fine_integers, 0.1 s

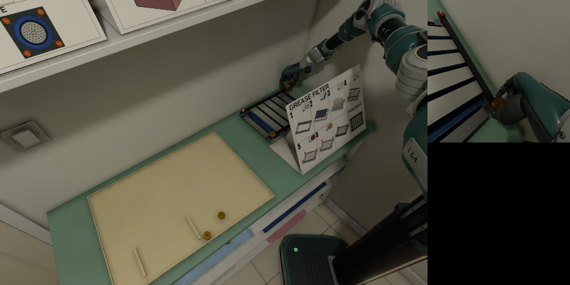R 185 -750 904, 0 -1 -100, 90 -43 1, 13, tips 14 27 124, 16 65 125, 7 45 62, -10 43 56, -22 42 51. Base. Camera 479 275 1649, 8 -65 -76, -100 -5 -7
18488,-74977,90358,26483,16763,4,1316,1374,2711,12408,1571,6534,12500,685,4520,6217,-1004,4319,5575,-2172,4161,5115,0,0,0

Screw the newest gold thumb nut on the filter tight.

18497,-75000,90341,26485,16766,-5,907,1574,3011,12408,1609,6274,12451,585,4320,7417,-1004,4019,6575,-2072,3861,5915,2,-11,2
